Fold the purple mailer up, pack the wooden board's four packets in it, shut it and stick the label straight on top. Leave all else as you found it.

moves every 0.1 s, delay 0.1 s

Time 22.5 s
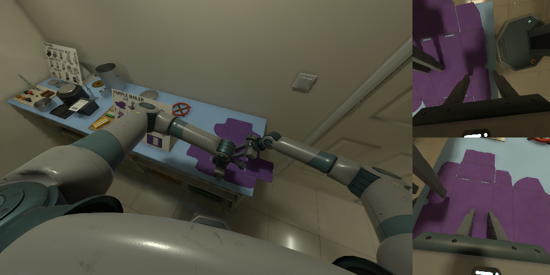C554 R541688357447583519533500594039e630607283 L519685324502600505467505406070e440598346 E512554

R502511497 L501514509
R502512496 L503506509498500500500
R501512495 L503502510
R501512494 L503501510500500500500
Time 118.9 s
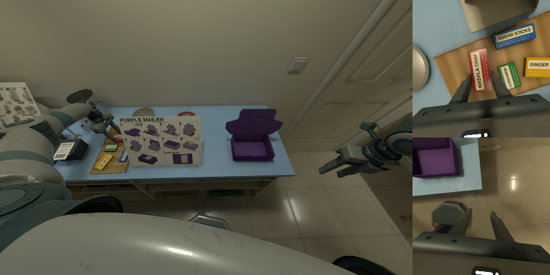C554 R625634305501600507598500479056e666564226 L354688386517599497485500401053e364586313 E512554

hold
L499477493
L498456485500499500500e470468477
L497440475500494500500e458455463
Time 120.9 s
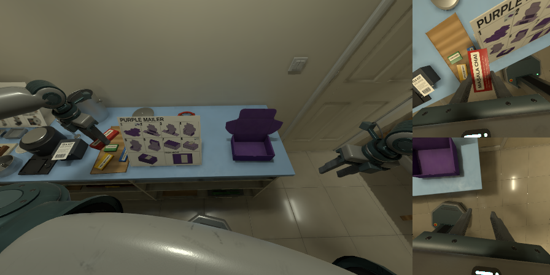C554 R625634305501600507598500479056e666564227 L381633342502600502597499475053e337544270 E512554

L573494495
L574495496499494500500
L574496496e525537558
L575497498
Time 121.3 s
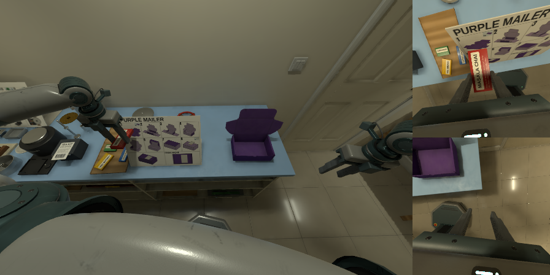C554 R625634305501600507598500479056e666564227 L405631340500600500600500499053e341555284 E512554

L574498499
L574500499
L573500499
L573499497
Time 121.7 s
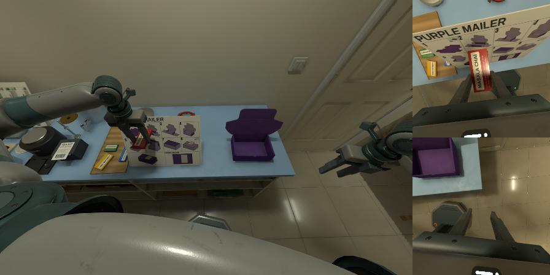C554 R625634305501600507598500479056e666564227 L429631340500600500600500500053e352567305 E512554

L573498497
L574499496e565523557
L575500496e568511556
L575499497e570497554
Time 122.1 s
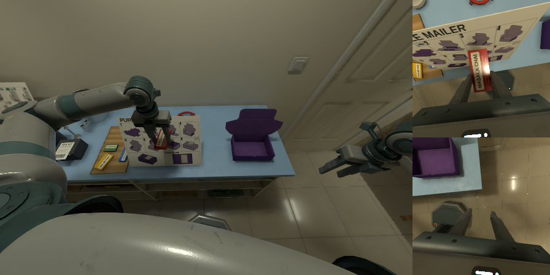C554 R625634305501600507598500479056e666564227 L453631340500600500600500499053e371578324 E512554

L574499498e571492549
L572499499e571495542
L570502501e571500534
L570506503501500499500e570495530
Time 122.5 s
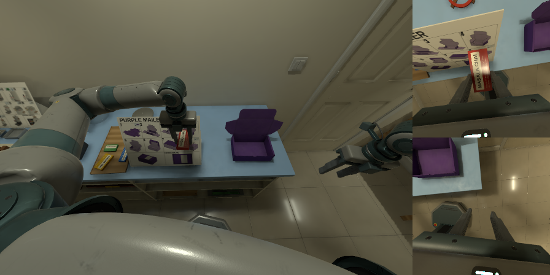C554 R625634305501600507598500479056e666564226 L477631340499600500600501499053e393577341 E512554

L571511505502500499500e570496525
L570515507504500499500e569499520
L568519509505500499500
L565524513507500499500
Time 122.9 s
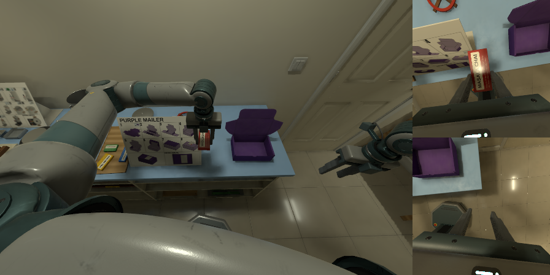C554 R625634305501600507598500479056e666564226 L500634341499600501600501500053e417576350 E512554

L563527516507500499500
L563530516508500498500
L564530516508500498500
L564532516508500499500
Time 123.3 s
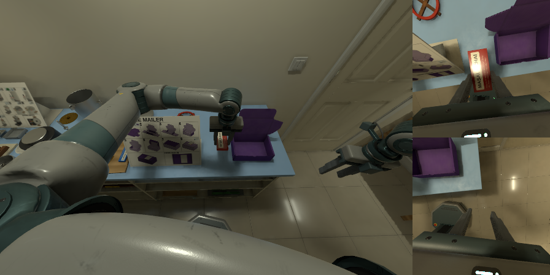C554 R625634305501600507598500479056e665564226 L521642346499600507600501500053e438580352 E512554

L563534518507500499500
L560538518506500499500e559514487
L555540517505501499500e554520482
L543537513e543521482
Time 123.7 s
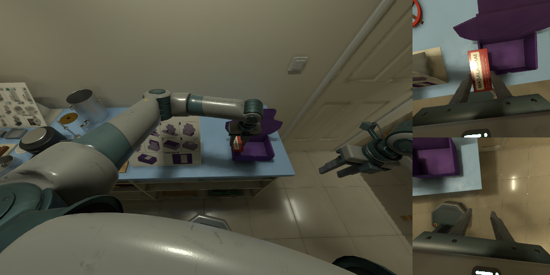C554 R625634305501600507598500479056e665564226 L542654352499599514600501500053e458585349 E512554

L530531510
L516520506
L507511504
L502505501501500499500
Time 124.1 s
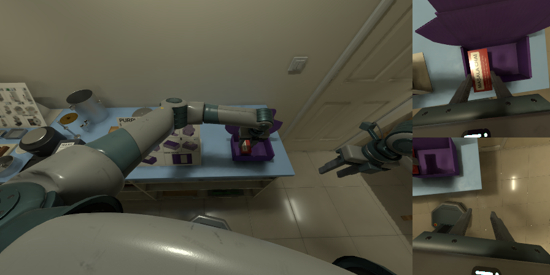C554 R624634305501600507598500479056e665564226 L554665356499599517600501499053e469591344 E512554

hold
L499500499
hold
hold
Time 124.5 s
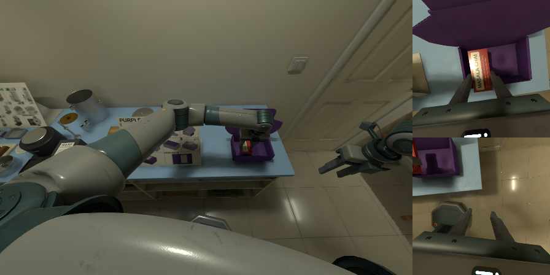C554 R624634305501600507598500479056e665564226 L555666356500598518600500499053e470592344 E512554

hold
hold
hold
L497499500
